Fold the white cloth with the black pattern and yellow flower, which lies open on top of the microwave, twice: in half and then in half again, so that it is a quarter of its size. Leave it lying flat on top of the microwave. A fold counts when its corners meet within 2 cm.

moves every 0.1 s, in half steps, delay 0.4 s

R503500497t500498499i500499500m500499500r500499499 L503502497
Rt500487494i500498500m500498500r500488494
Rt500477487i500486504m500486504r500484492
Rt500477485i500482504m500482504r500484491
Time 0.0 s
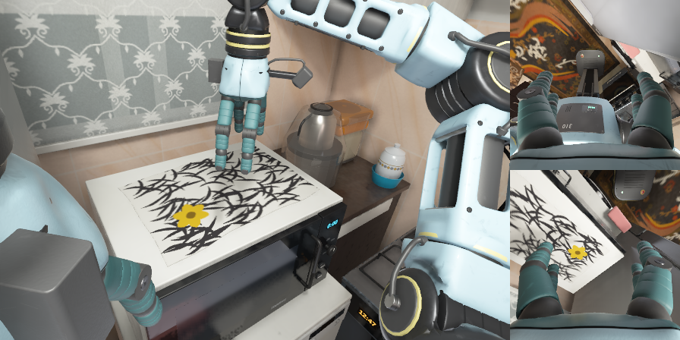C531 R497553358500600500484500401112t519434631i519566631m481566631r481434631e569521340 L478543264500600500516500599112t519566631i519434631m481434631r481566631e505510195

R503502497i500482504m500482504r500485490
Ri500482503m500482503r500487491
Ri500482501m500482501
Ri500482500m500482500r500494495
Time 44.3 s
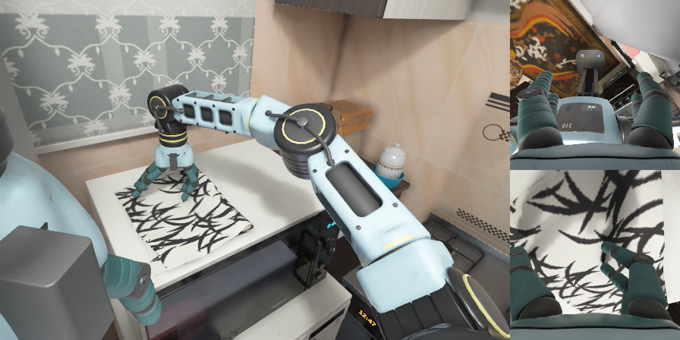C531 R460608397500600500598500518092t519408615i519516631m481516631r481408615e524550354 L478543264500600500516500599112t519566631i519434631m481434631r481566631e505511195

R538492371501488494500
R542500372
R545506375498494498500
R548514383
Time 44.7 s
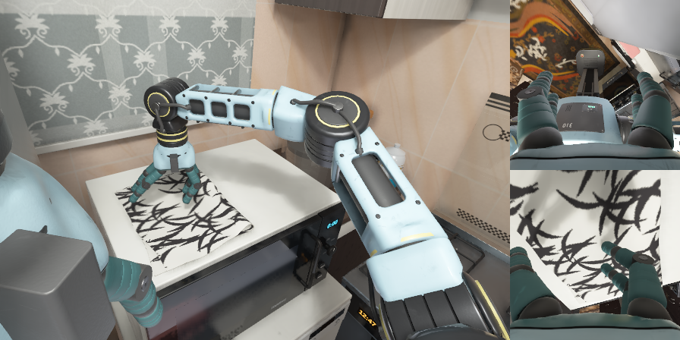C531 R464602384502600502597498524092t519408615i519516631m481516631r481408615e534546357 L478543264500600500516500599112t519566631i519434631m481434631r481566631e505510194

R547520398
R541522415
R533522433
R522516456
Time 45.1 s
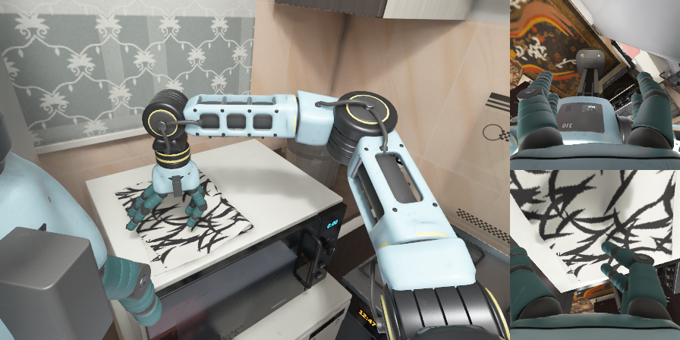C531 R470602365503600504596496528092t519408615i519516631m481516631r481408615e544545359 L478543264500600500516500599112t519566631i519434631m481434631r481566631e505511195

hold
hold
hold
hold
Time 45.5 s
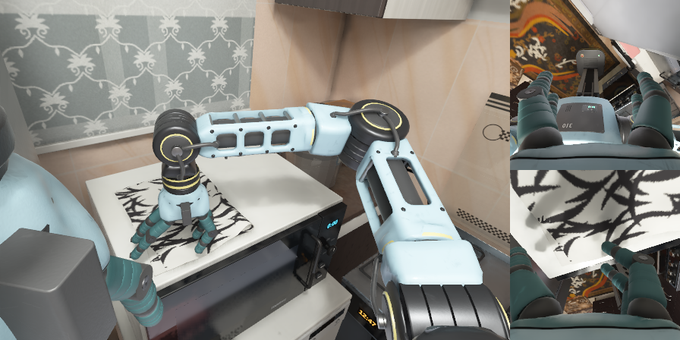C531 R475605352503600503596496529092t519408615i519516631m481516631r481408615e549549360 L478543264500600500516500599112t519566631i519434631m481434631r481566631e505511195

hold
Ri500509500m500499500r500505504
R503500497i500514502r500515511
Ri500516502r500515511
Ri500516501r500516510
Ri500515500r500516508
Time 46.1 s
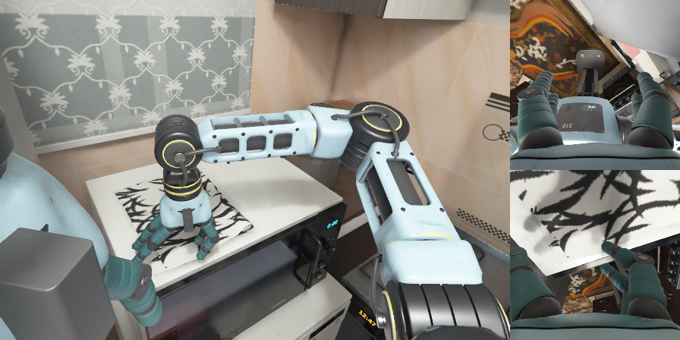C531 R476605350504600502596496529092t519408615i519516631m481516631r481408615e550550361 L478543264500600500516500599112t519566631i519434631m481434631r481566631e505511195

Ri500513499
Ri500512498r500508504
hold
hold
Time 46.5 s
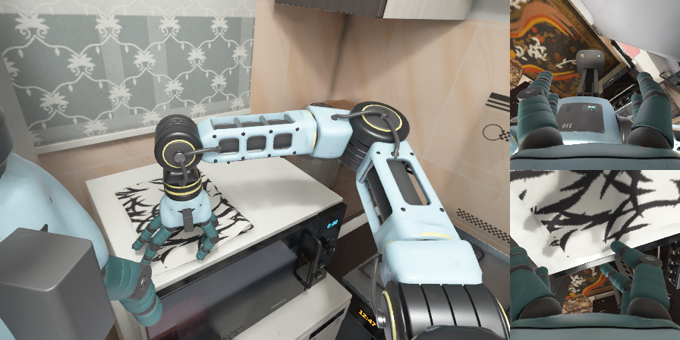C531 R476605350504600502596496529109t519408615i519533633m481516631r481423626e550550361 L478543264500600500516500599112t519566631i519434631m481434631r481566631e505511195

Ri500502500
hold
R502502498
hold
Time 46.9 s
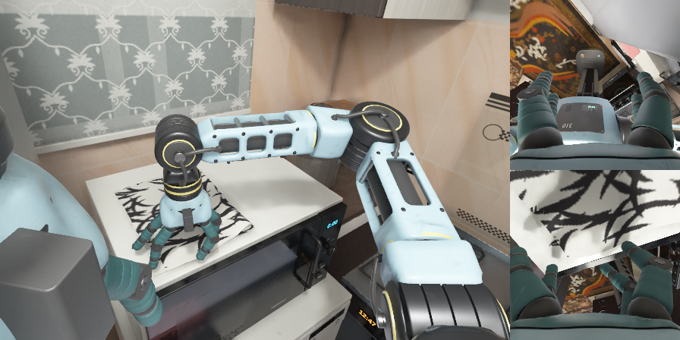C531 R476605350504600502596496529112t519408615i519545631m481516631r481433631e550550361 L478543264500600500516500599112t519566631i519434631m481434631r481566631e505511195

hold
R505510497499504504500e507520506
R508520493497508505500
R508528493496510507500
R507530495
R505522495
hold
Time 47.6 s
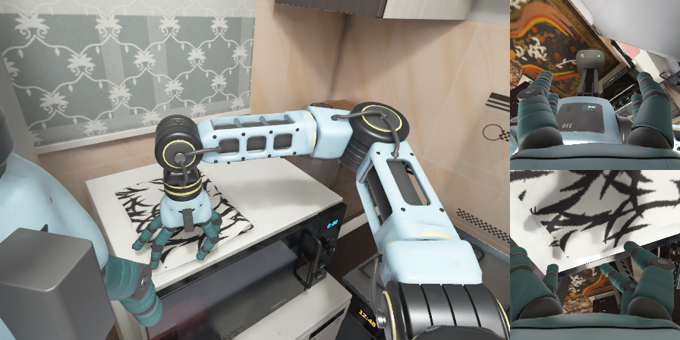C531 R476606350503600502596497528112t519408615i519547631m481516631r481434631e551552362 L478543264500600500516500599112t519566631i519434631m481434631r481566631e505511195

hold
R501506496
hold
hold
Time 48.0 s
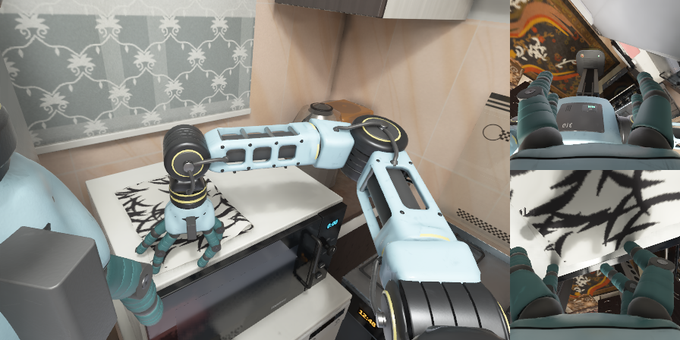C531 R477610350500600501597500524112t519408615i519547631m481516631r481433631e552556362 L478543264500600500516500599112t519566631i519434631m481434631r481566631e505511195

Ri500492500
Ri500486500
Ri500487500
hold
R500506498498500500500
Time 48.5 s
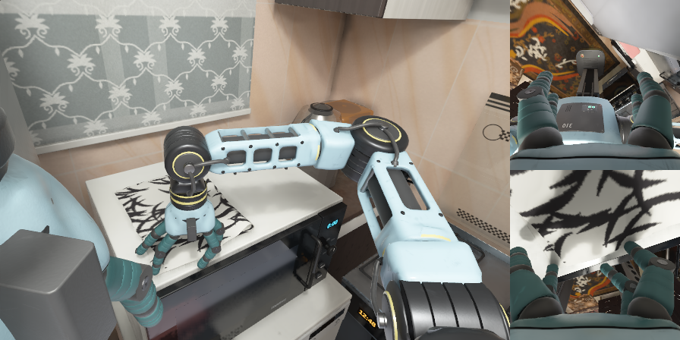C531 R477610350500600501597500524112t519408615i519548631m481515631r481433631e552556362 L478543264500600500516500599112t519566631i519434631m481434631r481566631e505511195

hold
hold
hold
hold
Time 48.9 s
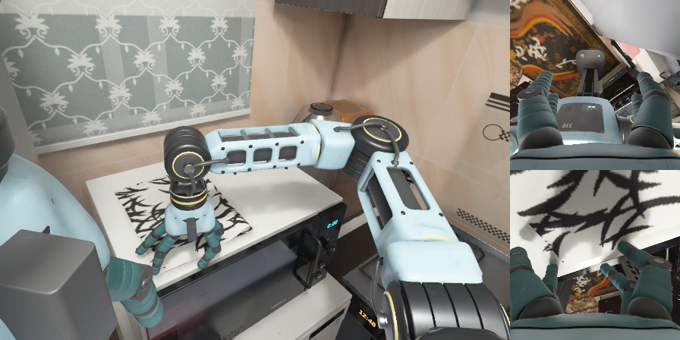C531 R477610350500600501597500524112t519408615i519538631m481515631r481433631e552556362 L478543264500600500516500599112t519566631i519434631m481434631r481566631e505511195

R500488498
R500474498500506500500
R491466502500530500500
R482468508500556500500
R466478515500578500500
R450484522502590502500
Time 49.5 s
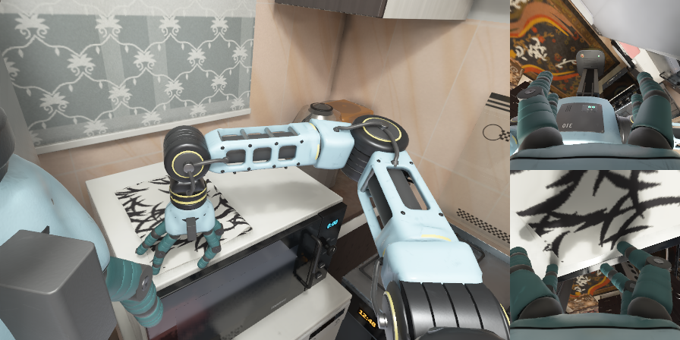C531 R477610350501600500597499524112t519408615i519537631m481515631r481433631e552556362 L478543264500600500516500599112t519566631i519434631m481434631r481566631e505511195

R443492527502594502500
R441496526502596502500
R445502527501596504500
R447508527503596505500e447476478
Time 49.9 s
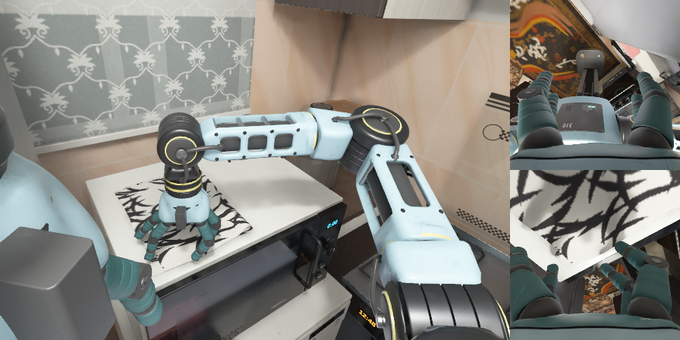C531 R474605351501600500600499500111t519408615i519535631m481516631r481433631e550550361 L478543264500600500516500599112t519566631i519434631m481434631r481566631e505511195

R453514527503592505500e449484481
R458516526503584503500e453490482
R471512518503560503500
R484508509
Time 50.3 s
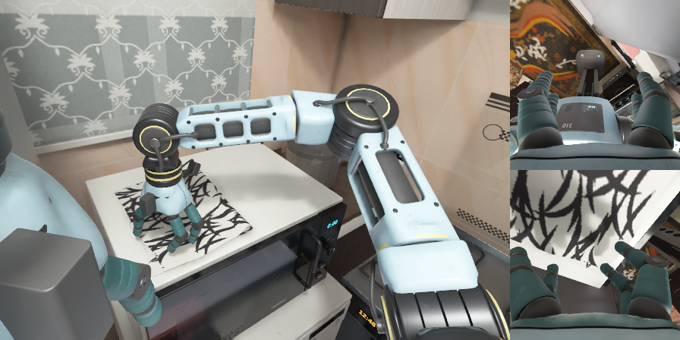C531 R465604356501600500587500450111t519408615i519535631m481515631r481433631e541542357 L478543264500600500516500599112t519566631i519434631m481434631r481566631e505511195

R496504501502514502500
hold
hold
hold
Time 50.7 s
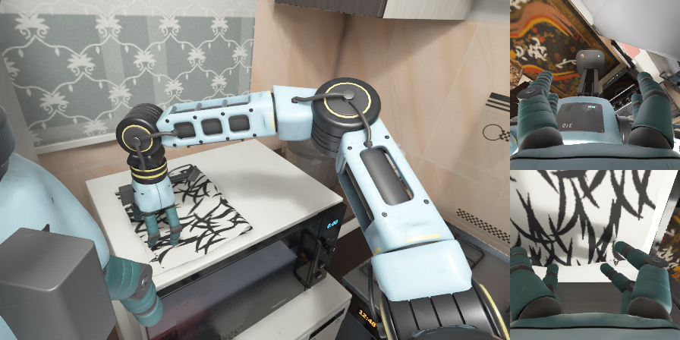C531 R458606360500600501555501416111t519408615i519535631m481515631r481433631e534540354 L478543264500600500516500599112t519566631i519434631m481434631r481566631e505511195

Ri500510500m500510500r500500499
Ri500514500m500513502
Ri500515500m500517503r500500499
Ri500517498m500517502r500503500
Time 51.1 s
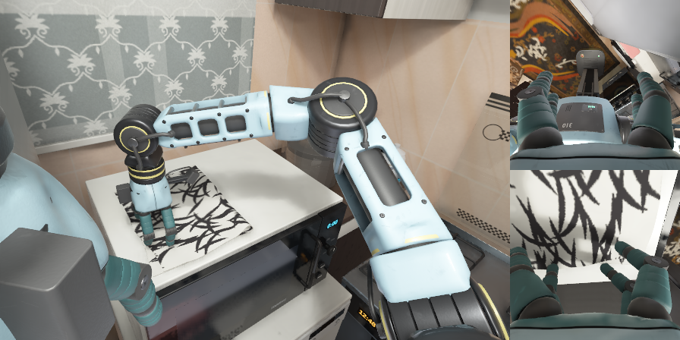C531 R457606361499600502549502413111t519408615i519535631m481515631r481433631e533540354 L478543264500600500516500599112t519566631i519434631m481434631r481566631e505511195

Ri500517496m500517500r500504500
Ri500517496m500518500r500504501
Ri500515495m500518498r500505500
Ri500511497m500516498r500505501
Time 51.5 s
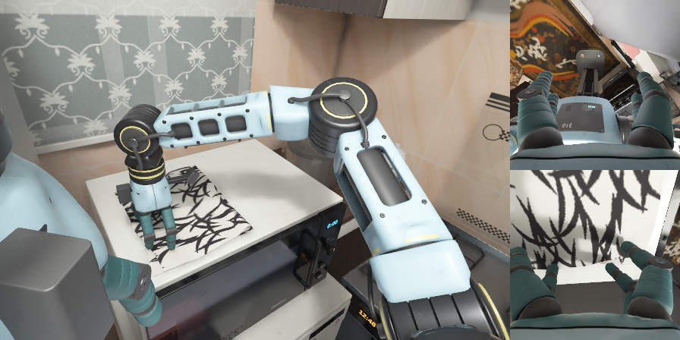C531 R457607361499600502550502413112t519408615i519546631m481526633r481434630e533540354 L478543264500600500516500599112t519566631i519434631m481434631r481566631e505511195

Ri500509497m500514498r500505500
Ri500507498m500510498
Ri500506498m500508499
Ri500506498m500507499
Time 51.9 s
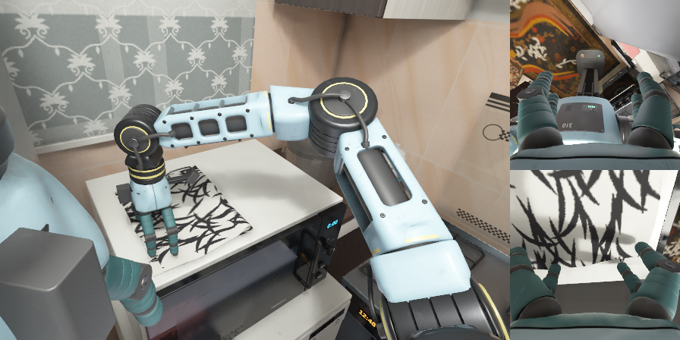C531 R457607361499600502550502413112t519408615i519564628m481546633r481438631e533540354 L478543264500600500516500599112t519566631i519434631m481434631r481566631e505511195

Ri500505498m500506499
Ri500505498m500506499
Ri500505498m500506499
R501504496502500500500i500505498m500506498
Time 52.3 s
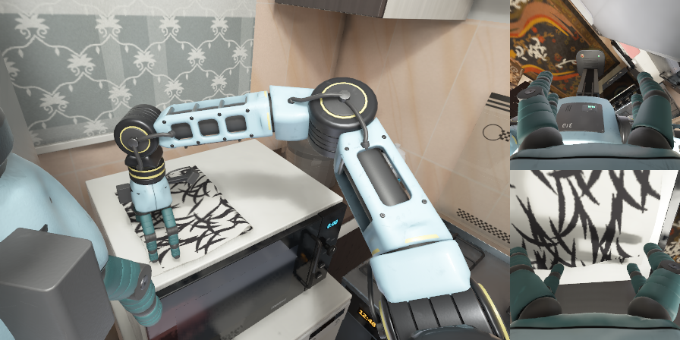C531 R457607361499600502550502413112t519408615i519574625m481560631r481443631e533540354 L478543264500600500516500599112t519566631i519434631m481434631r481566631e505511195

R501508494503500503500i500504498m500506498
R501512494505498503500i500504498m500505498
R503512495505498503500i500504498
R503510497i500504498
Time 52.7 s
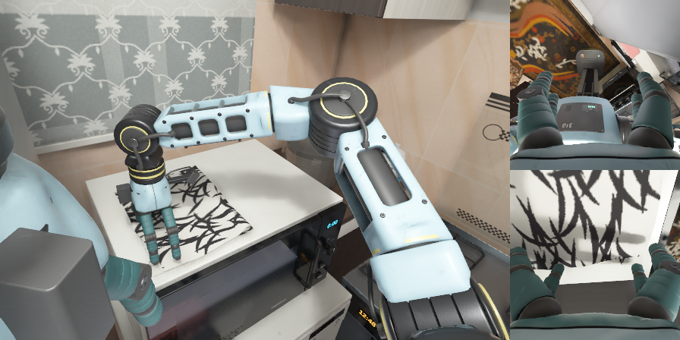C531 R457607361499600502550502413112t519408615i519579623m481567630r481443631e533540354 L478543264500600500516500599112t519566631i519434631m481434631r481566631e505511195

Ri500504498
Ri500504498
Ri500504497
Ri500505497
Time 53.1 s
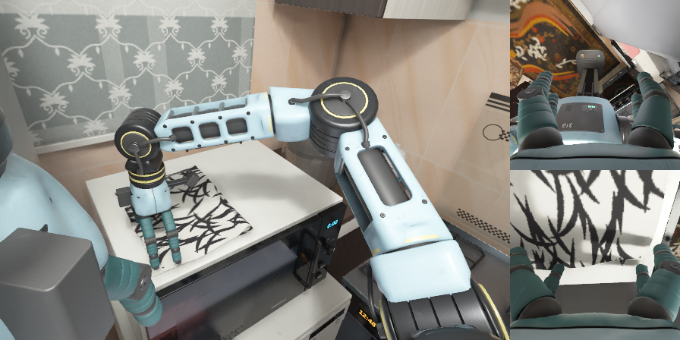C531 R457608361498600504550505414112t519408615i519583621m481572628r481443631e534540354 L478543264500600500516500599112t519566631i519434631m481434631r481566631e505511195

Ri500504497
hold
R503504495
R504510493
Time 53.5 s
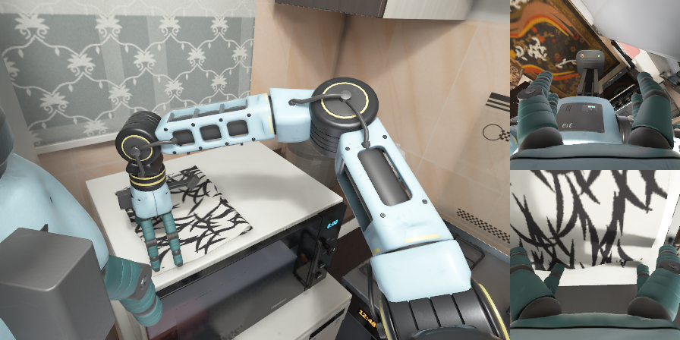C531 R457609361497600505550506414112t519408615i519589618m481573628r481443631e534540354 L478543264500600500516500599112t519566631i519434631m481434631r481566631e505511195

R504512493498500500500
R504514493i500500499
hold
hold
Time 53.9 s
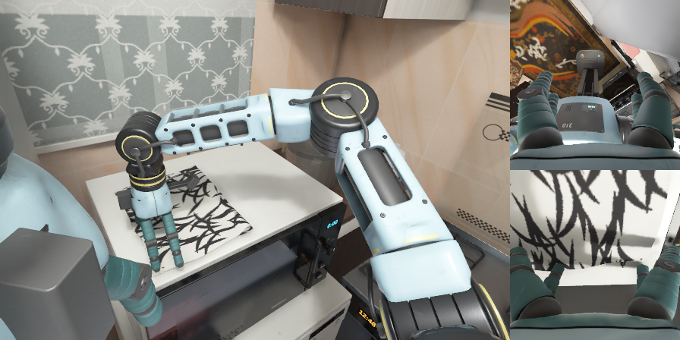C531 R457609360497600505550506414112t519408615i519592615m481573628r481443631e534540354 L478543264500600500516500599112t519566631i519434631m481434631r481566631e505511195

hold
hold
Rr500500502
Rr500498501
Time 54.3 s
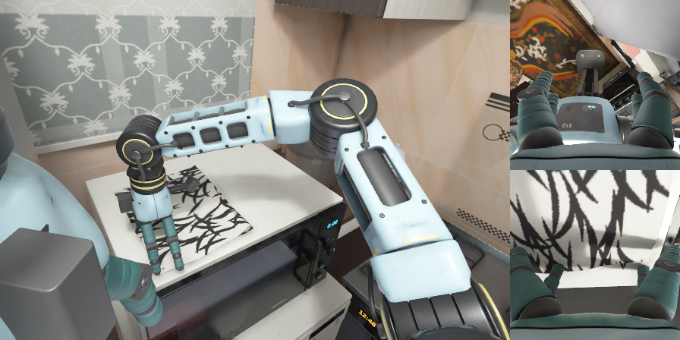C531 R457610360498600504550504414112t519408615i519593615m481574627r481443631e534540354 L478543264500600500516500599112t519566631i519434631m481434631r481566631e505511195

Rr500497500
Rr500494499
Rr500494499
hold
Rr500495499
Rr500495499
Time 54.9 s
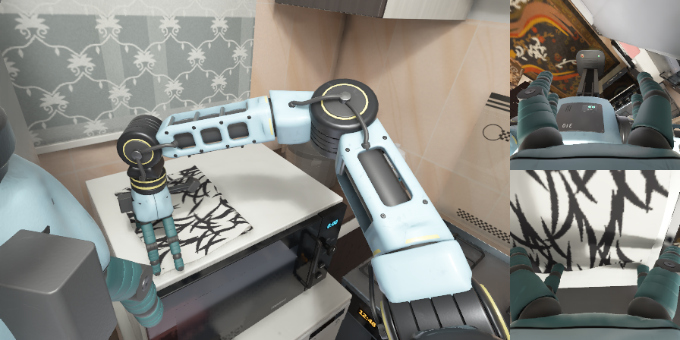C531 R457610360497600504550504414112t519408615i519593615m481574627r481442632e534540354 L478543264500600500516500599112t519566631i519434631m481434631r481566631e505511195

Rr500495499
Rr500495499
Rr500496499
hold
hold
